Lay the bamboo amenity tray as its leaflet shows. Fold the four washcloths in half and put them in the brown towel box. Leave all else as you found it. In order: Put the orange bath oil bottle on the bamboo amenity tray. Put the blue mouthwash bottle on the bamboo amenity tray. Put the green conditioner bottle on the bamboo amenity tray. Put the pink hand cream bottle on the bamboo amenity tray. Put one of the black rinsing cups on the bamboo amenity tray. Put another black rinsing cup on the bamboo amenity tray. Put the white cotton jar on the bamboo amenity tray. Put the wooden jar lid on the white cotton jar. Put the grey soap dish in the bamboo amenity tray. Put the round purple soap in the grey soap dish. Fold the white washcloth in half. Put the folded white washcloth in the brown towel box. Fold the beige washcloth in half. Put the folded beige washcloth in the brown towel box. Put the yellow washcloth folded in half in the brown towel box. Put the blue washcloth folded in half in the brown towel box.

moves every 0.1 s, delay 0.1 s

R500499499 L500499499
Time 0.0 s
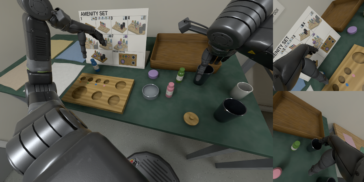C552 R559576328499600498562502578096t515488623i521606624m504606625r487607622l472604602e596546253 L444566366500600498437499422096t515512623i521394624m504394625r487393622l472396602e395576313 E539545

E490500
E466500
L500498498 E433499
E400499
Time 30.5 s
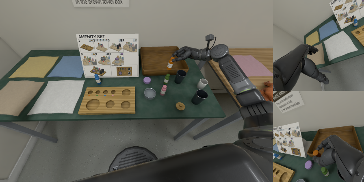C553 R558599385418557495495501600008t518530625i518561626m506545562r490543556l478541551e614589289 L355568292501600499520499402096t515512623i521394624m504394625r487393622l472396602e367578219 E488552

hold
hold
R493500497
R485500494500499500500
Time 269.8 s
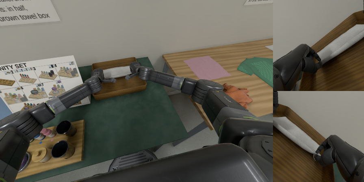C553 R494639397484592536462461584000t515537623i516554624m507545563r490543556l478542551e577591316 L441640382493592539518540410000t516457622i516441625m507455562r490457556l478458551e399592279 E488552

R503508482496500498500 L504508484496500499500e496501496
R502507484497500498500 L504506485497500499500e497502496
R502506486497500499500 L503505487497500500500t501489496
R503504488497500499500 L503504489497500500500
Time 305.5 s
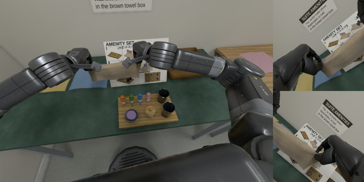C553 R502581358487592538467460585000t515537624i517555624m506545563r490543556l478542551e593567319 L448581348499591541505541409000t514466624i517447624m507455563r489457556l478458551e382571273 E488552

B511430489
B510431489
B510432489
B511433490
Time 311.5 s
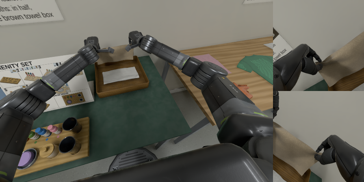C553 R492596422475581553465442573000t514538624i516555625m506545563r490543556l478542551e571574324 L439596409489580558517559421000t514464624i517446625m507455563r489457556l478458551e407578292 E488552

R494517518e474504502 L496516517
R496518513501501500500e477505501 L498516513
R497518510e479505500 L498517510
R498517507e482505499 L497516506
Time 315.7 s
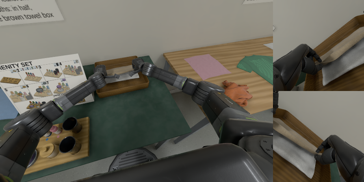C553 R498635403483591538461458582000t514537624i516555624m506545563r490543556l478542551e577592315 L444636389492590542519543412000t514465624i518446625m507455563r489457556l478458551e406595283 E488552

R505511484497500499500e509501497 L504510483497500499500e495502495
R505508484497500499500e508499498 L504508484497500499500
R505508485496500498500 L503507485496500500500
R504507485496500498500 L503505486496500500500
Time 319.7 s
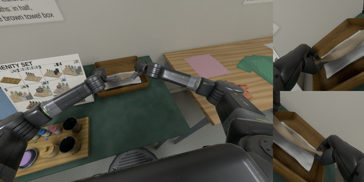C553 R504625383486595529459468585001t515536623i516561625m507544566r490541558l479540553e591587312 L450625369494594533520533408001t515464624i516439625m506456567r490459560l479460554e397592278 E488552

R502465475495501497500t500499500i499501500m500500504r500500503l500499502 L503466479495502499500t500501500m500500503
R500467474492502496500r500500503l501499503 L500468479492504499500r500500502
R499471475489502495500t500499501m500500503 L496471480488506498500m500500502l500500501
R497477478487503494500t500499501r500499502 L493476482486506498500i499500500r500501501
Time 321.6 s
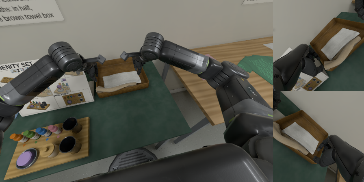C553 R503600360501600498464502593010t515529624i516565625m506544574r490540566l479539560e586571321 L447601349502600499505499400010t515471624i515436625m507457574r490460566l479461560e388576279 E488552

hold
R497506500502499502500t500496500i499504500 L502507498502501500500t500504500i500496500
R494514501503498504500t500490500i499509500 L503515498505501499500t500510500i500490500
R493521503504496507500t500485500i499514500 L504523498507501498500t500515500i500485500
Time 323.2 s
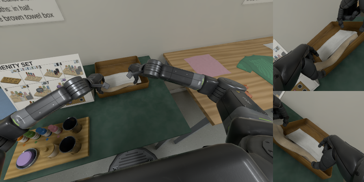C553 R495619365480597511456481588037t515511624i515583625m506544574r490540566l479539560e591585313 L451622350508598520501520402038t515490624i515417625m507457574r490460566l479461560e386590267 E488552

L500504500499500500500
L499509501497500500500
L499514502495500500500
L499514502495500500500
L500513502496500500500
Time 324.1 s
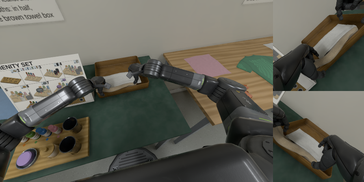C553 R495619365480597511456481588037t515511624i515583625m506544574r490540566l479539560e591585313 L451631351508599510501510401038t515490624i515417625m507457574r490460566l479461560e388592269 E488552

hold
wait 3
Lt500496500i500503500
Lt500494500i500506500
hold
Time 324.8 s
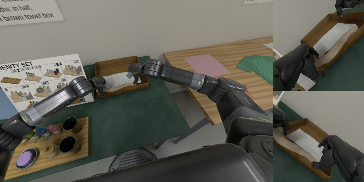C553 R495619365480597511456481588037t515511624i515583625m506544574r490540566l479539560e591585313 L451631351508599510501510400037t515489624i515418625m507457574r490460566l479461560e388592269 E488552

Lt500496500i500505500
Lt500497500i500505500
Lt500497500i500505500
Lt500496500i500505500
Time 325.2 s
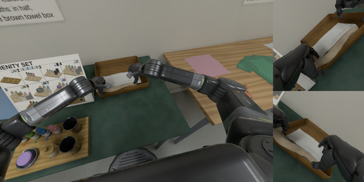C553 R495619365480597511456481588037t515511624i515583625m506544574r490540566l479539560e591585313 L451631351508599510501510400028t515483624i515425625m507457574r490460566l479461560e388592269 E488552

Li500504500
Lt500496500i500505500
Li500505500
Lt500497500i500505500
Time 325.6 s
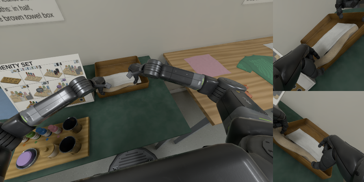C553 R495619365480597511456481588037t515511624i515583625m506544574r490540566l479539560e591585313 L451631351508599510501510400021t515480624i515430625m507457574r490460566l479461560e388592269 E488552

Lt500497500i500505500
Lt500497500i500505500
Lt500497500i501505500
Lt500497500i501505500
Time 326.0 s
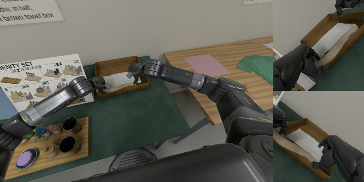C553 R495619365480597511456481588037t515511624i515583625m506544574r490540566l479539560e591585313 L451631351508599510501510400015t515476624i515436625m507457574r490460566l479461560e388592269 E488552

Lt500496500i501505500
Li500505500
Lt500496500i500505500
Lt500496500i501505500
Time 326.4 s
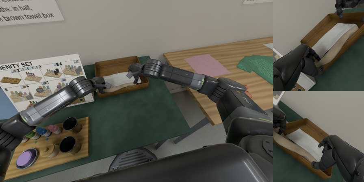C553 R495619365480597511456481588037t515511624i515583625m506544574r490540566l479539560e591585313 L451631351508599510501510400008t515472624i516441626m507457574r490460566l479461560e388592269 E488552

Lt500496500i501505500
Lt500496500i501506499
Lt499496500i500506499
Lt500495500i501506498
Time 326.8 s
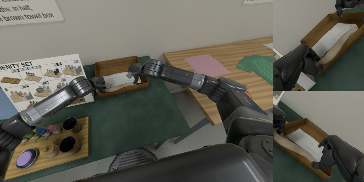C553 R495619365480597511456481588037t515511624i515583625m506544574r490540566l479539560e591585313 L451631351508599510501510400002t516469624i517446626m507457574r490460566l479461560e388592269 E488552

Lt500495500
Lt500494500i501505499
Lt500496499i500503499
Lt500490497i501510497m500500499r500500499l500500499
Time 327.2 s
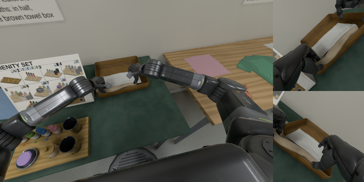C553 R495619365480597511456481588037t515511624i515583625m506544574r490540566l479539560e591585313 L451631351508599510501510400000t515467625i517447626m507457574r490460566l479461560e388592269 E488552

Lt501484494i503516494m500500497r500500497l500500497
Lt501483494i503517493
Lm500500497r500500497
Lm500500497r500500497l501499498
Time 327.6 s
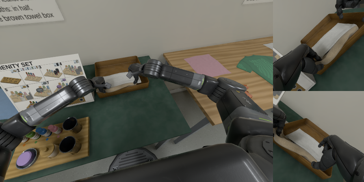C553 R495619365480597511456481588037t515511624i515583625m506544574r490540566l479539560e591585313 L451631351508599510501510400000t517466625i521449626m507457571r490460563l479460557e388592269 E488552

Lm500500497l501499498
Li497515494m500500497r500500497l501499498
L501498499m500500497r500500497l500500498
L501496499m500500497l500500498
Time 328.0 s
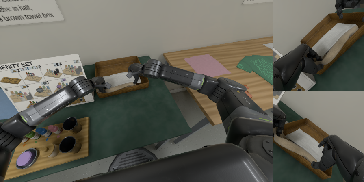C553 R495619365480597511456481588037t515511624i515583625m506544574r490540566l479539560e591585313 L451631351508599510501510400000t516466625i521449626m507457567r491460560l479459555e388592269 E488552

L501493500501499500500t501482494i500515493m500500497r500499497l500500498
L500490501i500516493l500500498
L500488501502499500500m500499498l500499498
L500487501r499499499
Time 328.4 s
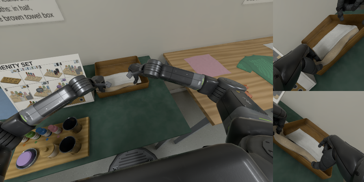C553 R495619365480597511456481588037t515511624i515583625m506544574r490540566l479539560e591585313 L451629352508599511502510401000t514466624i518449626m507457564r491459557l479459552e388591269 E488552

L500487500502499500500m500499499l500499499
L501486500502499500500r499498499
L500487500502499500500i499516493
L500488501
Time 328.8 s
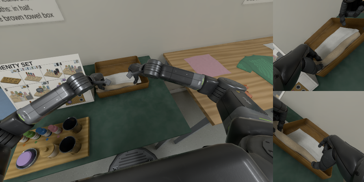C553 R495619365480597511456481588037t515511624i515583625m506544574r490540566l479539560e591585313 L451624352508599513504513401000t516466625i521449626m507455563r490458556l478458551e388590270 E488552

L500490501501500500500e498494503
L501491501502500500500t503483495
L500492500502499500500
R500499499 L500493500
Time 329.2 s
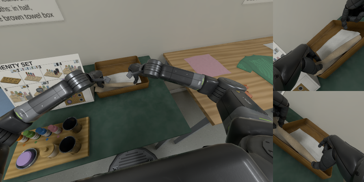C553 R495619365480597511456481588037t515511624i515583625m506544574r490540566l479539560e591585313 L451620353508598516504515401000t513465624i517449626m507455563r490457556l478458551e388588271 E488552

L500494500
hold
hold
hold
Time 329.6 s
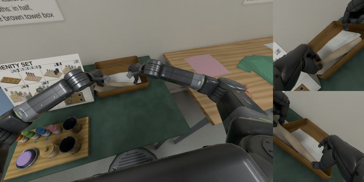C553 R495619365480597511456481588037t515511624i515583625m506544574r490540566l479539560e591585313 L451619353507598516505516401000t513465625i517449626m507455563r490457556l478458551e388588271 E488552

hold
R497501499499501500500 L500498499
R494503498497501500500 L500496499
R492505498496502500500 L500494499
R492506498496502500500 L500493499501500500500
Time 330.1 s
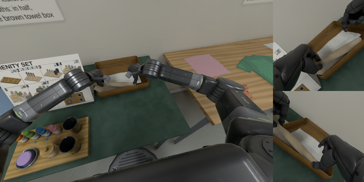C553 R494620365480598509457483589037t515511624i515583625m506544574r490540566l479539560e589585314 L451618353507598516505516401000t513465625i517449626m507455563r490457556l478458551e388588272 E488552

R493507497496502500500 L501493500
R493508497496502500500 L501493500
R494509497497502500500 L501492499
R495510497497502499500 L501492499
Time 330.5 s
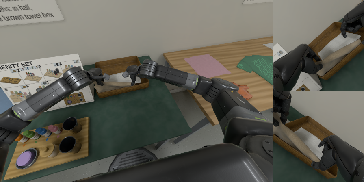C553 R491623364480598504459488591037t515511624i515583625m506544574r490540566l479539560e586587315 L451616354507598517505516401000t513465625i517449626m507455563r490457556l478458551e388587272 E488552

R496509498497501499500 L501492499
R497509498 L501493500
R498508499499501500500 L501494500
R498508498499501500500 L501495500
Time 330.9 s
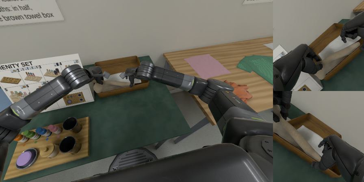C553 R490627363481598501461492592037t515511624i515583625m506544574r490540566l479539560e583589315 L451613354507598517505516401000t513465625i517449626m507455563r490457556l478458551e388586273 E488552

R499506499499501499500 L501495499
R499505499 L501496499
hold
R500500499
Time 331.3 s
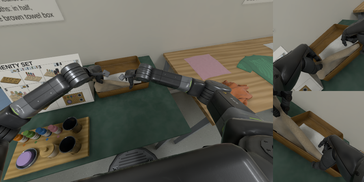C553 R489631363482598499462494592037t515511624i515583625m506544574r490540566l479539560e582590315 L452612354507598517505516401000t513465625i517449626m507455563r490457556l478458551e388585274 E488552

hold
hold
hold
hold
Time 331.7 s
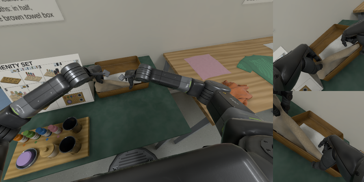C553 R489631363482598499462494592037t515511624i515583625m506544574r490540566l479539560e582590315 L452612354507598517505516401000t513465625i517449626m507455563r490457556l478458551e388585274 E488552

hold
R497499498t500504500i500497500
R494499498500500501500t500507500i500494500
hold
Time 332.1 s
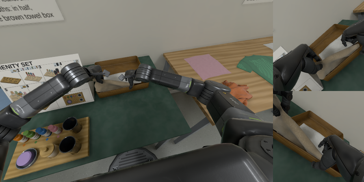C553 R488631363482598499462494592037t515511624i515583625m506544574r490540566l479539560e581590315 L452612354507598517505516401000t513465625i517449626m507455563r490457556l478458551e388585274 E488552

R498499499i500495500
Rt500503500i500495500
Rt500503500
Rt500503500i500496500
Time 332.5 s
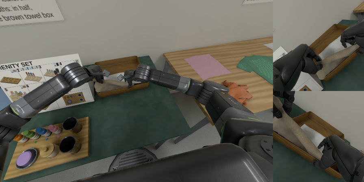C553 R487631363481598499462493592027t515518624i515576625m506544574r490540566l479539560e580591315 L452612354507598517505516401000t513465625i517449626m507455563r490457556l478458551e388585274 E488552

Rt500504500i500496500
Rt500504500
Rt500504500i500497500
Rt500504500i500497500
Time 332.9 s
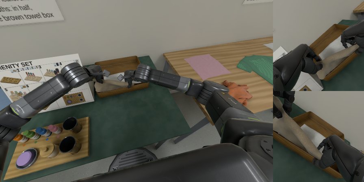C553 R487631363481598499462493592020t515522624i515571625m506544574r490540566l479539560e580591315 L452612354507598517505516401000t513465625i517449626m507455563r490457556l478458551e388585274 E488552

Rt500504500i500496500
Rt500504500
Rt500504500i499496500
R500499499t500504500
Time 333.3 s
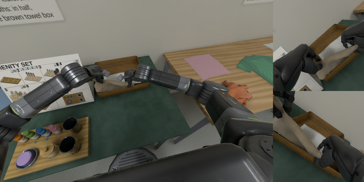C553 R487631363481598499462493592014t515526624i515568625m506544574r490540566l479539560e580591315 L452612354507598517505516401000t513465625i517449626m507455563r490457556l478458551e388585274 E488552

Rt500504500i500496500
Rt500504500i500496500
Rt500504500i501496500
Rt500504500i500496500
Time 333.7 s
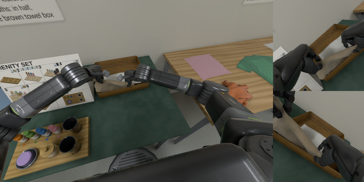C553 R487631363481598499462493592008t515531624i515564625m506544574r490540566l479539560e580591315 L452612354507598517505516401000t513465625i517449626m507455563r490457556l478458551e388585274 E488552

Rt500504500i501496500
Rt500504500i500496500
Rt500505500i501496500
Rt500505500i500496500
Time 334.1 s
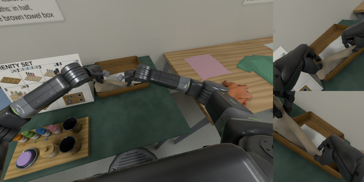C553 R487631363481598499462493592001t515536624i516559625m506544574r490540566l479539560e580591315 L452612354507598517505516401000t513465625i517449626m507455563r490457556l478458551e388585274 E488552

Rt500505500i501495500
Rt499506500i500494500
Rt500507499i501493499
Rt500509499i501492499
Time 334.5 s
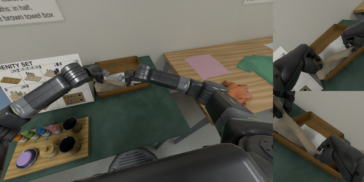C553 R487631363481598499462493592000t515538626i516557627m506544574r490540566l479539560e580591315 L452612354507598517505516401000t513465625i517449626m507455563r490457556l478458551e388585274 E488552

Rt500508498
Rt501514495i502487496m500500498r500500499l500500498
Rt501519493i503480493m500500497r500500497
Rt501521492i503480492m500500497l501500497
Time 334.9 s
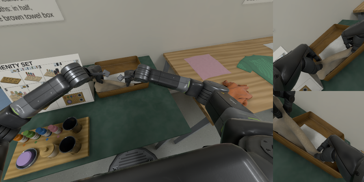C553 R487631363481598499462493592000t515538626i516556627m506544574r490540565l479539559e580591315 L452612354507598517505516401000t513465625i517449626m507455563r490457556l478458551e388585274 E488552

Rm500500497r500500497
Rm500500497r500500497l501501498
Rm500500497l500500498
Rm500500497r499500497l500500498
Rm500500497l500500498
Rt501520493m500500497r500501497l500501498
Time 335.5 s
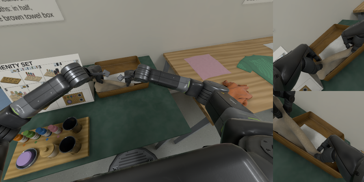C553 R487631363481598499462493592000t515539626i516556626m506544568r490540560l479540555e580591315 L452612354507598517505516401000t513465625i517449626m507455563r490457556l478458551e388585274 E488552

Rm500500497l500501498
R501497499500499500500m500500497r500501498l500501498 L500497499500499499500
R501495499501499500500m500501498l500501498 L500496499
R501492499501499500500m500501498r499501499e502493503 L500495499500499498500
R501490499502499500500 L500495499500498498500
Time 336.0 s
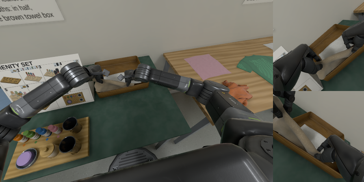C553 R487630362481598499461493592000t515539626i516556626m506544564r490541557l478541552e581590315 L452611354508598517506516401000t513465625i517449626m507455563r490457556l478458551e388585274 E488552

R502488500502498500500r500501499 L500494499500498497500
R503488499502498500500r500502499 L500494499500498497500
R504484499503498500500 L500493500501499497500
R504482499503498500500 L501492500501499498500
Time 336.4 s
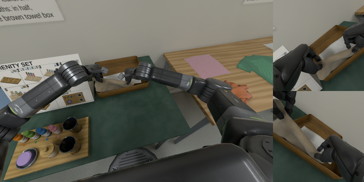C553 R488626363481598501459491591000t515539626i516556627m506545563r490542556l478542551e582588316 L452609354511598517509516402000t513465625i517449626m507455563r490457556l478458551e388585274 E488552

R504481500503498500500 L502491500502500499500
R505480500503498500500 L504490502503501499500
R506478501503498500500 L506490504504501499500
R506478501503498501500 L508490506505501500500
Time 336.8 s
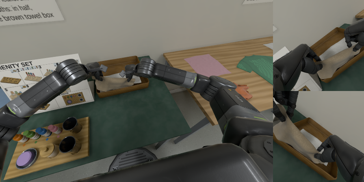C553 R489619363481598505457487589000t515539626i516556627m506545563r490543556l478542551e584585316 L452606355514597519509518402000t513465624i517449626m507455563r490457556l478458551e388585274 E488552

R506479503503498501500 L509491507505501500500
R506480504503499502500 L508492508505501500500
R507480505503499502500 L507493508504500500500
R507481506503499503500 L505494507504500500500
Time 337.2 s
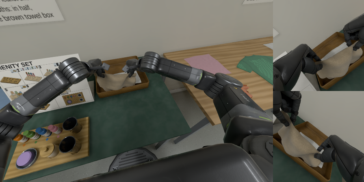C553 R492611365480598509455483588000t516539626i516556627m506545563r490543556l478542551e587582317 L456603358514596525508524403000t513465624i517449626m507455563r490457556l478458551e390585276 E488552

R508481507503499503500 L505494507504500500500
R509482509504500503500 L505493508504500500500
R507485510504500502500 L504493509504499500500e504496507
R507488511504500502500e506493499 L503494509504499501500e504496506
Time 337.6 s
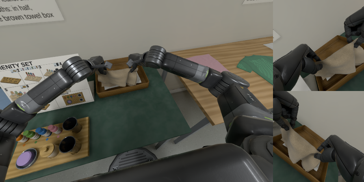C553 R495604368476596513455477586000t516539626i516556627m506545563r490543556l478542551e591579316 L458601362514594530508529405000t513465624i517448626m507455563r490457556l478458551e392585278 E488552

R506491511504500502500 L503495508
R505492510504501502500 L503496507502500501500
R504495510504501501500 L502496506503500501500
R504495510504501501500 L501496505
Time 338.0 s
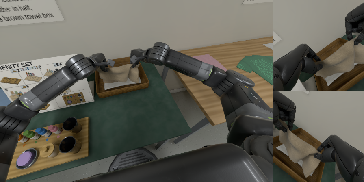C553 R497600373474595518456471585000t516539626i516556627m506545563r490543556l478542551e593578315 L459599366513593534509533406000t513465624i517448626m507455563r490457556l478458551e394584280 E488552

R503496510503501501500 L501497505502499500500
R502497509503501501500 L501497505
R501498507 L501498504501499501500
R501498505503500501500 L501498503501499501500
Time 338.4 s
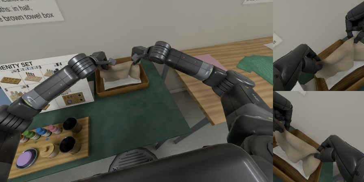C553 R498599378473593523458467584000t516539626i516556627m506545563r490543556l478542551e593578315 L459598369512592536509535407000t513465624i517448626m507455563r490457556l478458551e395584281 E488552

R500497503
L500498499501500500500
hold
hold
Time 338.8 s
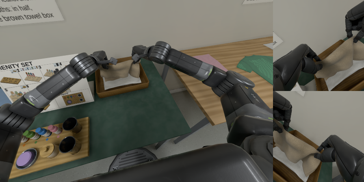C553 R498599380472593525458465583000t516539626i516556627m506545563r490543556l478542551e593578315 L460598370511592537510536407000t513465624i517448626m507455563r490457556l478458551e396584282 E488552

hold
R500499499
hold
hold
